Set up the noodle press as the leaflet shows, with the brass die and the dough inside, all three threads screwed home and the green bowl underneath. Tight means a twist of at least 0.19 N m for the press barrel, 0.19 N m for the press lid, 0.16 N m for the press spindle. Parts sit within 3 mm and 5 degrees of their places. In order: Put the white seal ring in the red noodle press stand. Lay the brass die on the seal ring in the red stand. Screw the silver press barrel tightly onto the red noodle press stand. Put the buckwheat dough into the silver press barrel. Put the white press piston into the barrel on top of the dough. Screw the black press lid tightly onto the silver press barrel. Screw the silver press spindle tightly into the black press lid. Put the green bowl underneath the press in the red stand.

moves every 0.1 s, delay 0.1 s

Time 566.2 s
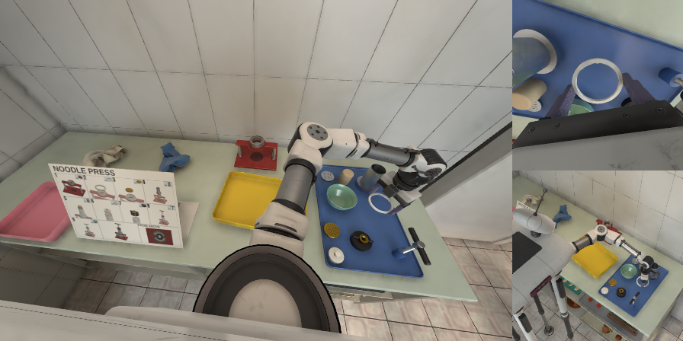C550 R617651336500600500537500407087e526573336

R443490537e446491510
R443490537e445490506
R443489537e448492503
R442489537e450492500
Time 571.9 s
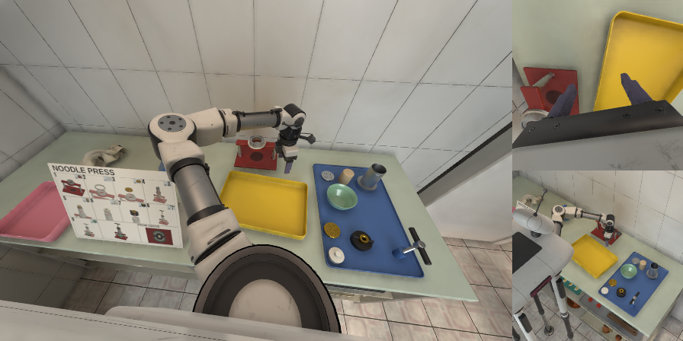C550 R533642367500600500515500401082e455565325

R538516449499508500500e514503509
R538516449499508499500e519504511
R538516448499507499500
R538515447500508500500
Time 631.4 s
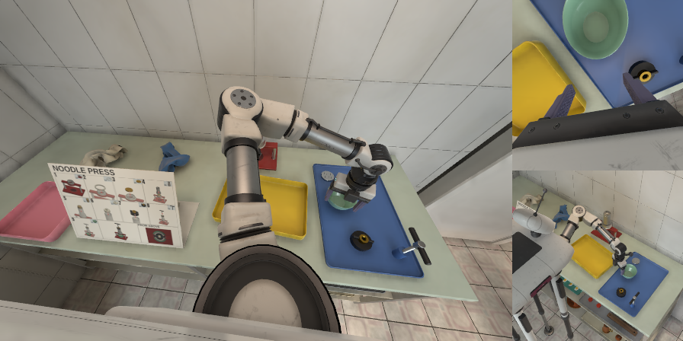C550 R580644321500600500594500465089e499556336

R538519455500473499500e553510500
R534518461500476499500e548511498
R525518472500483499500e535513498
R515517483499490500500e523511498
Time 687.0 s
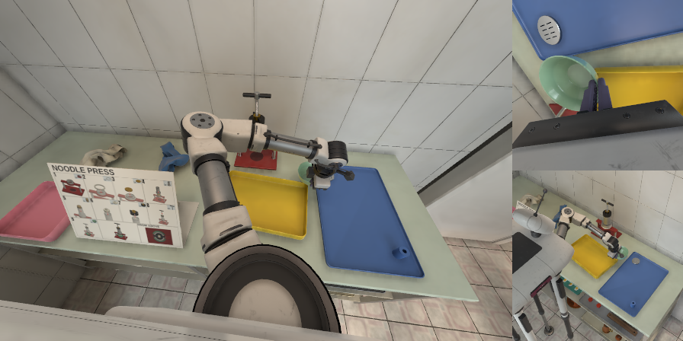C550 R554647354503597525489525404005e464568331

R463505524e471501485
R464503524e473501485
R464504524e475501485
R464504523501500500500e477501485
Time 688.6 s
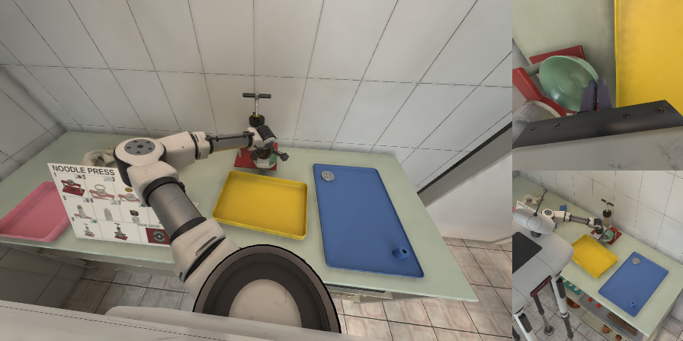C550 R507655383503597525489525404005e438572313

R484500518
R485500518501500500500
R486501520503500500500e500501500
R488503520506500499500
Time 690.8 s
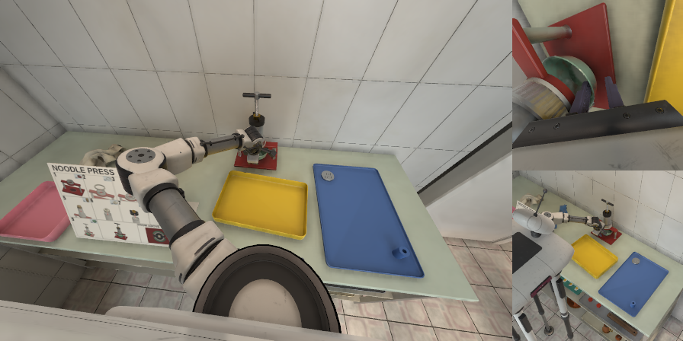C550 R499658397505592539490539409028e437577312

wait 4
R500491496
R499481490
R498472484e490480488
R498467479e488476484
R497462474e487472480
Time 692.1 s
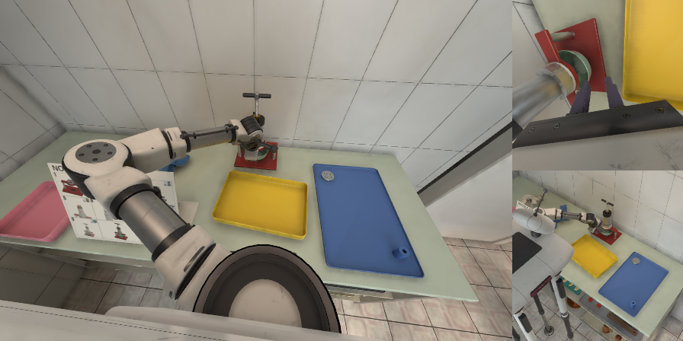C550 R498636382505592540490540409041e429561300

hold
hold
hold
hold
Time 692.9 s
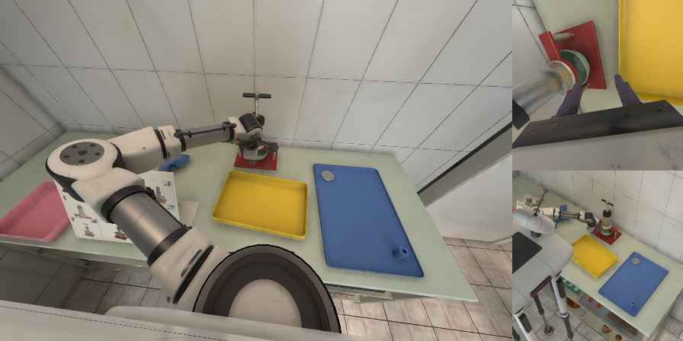C550 R497634380505592539490540409060e428561299

hold
hold
hold
hold
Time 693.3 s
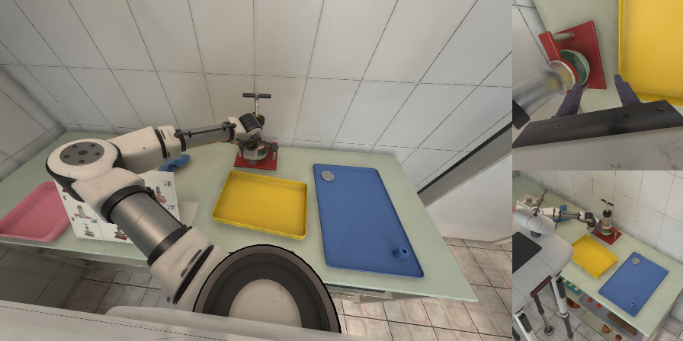C550 R497634380505592539490540409060e428561299

done
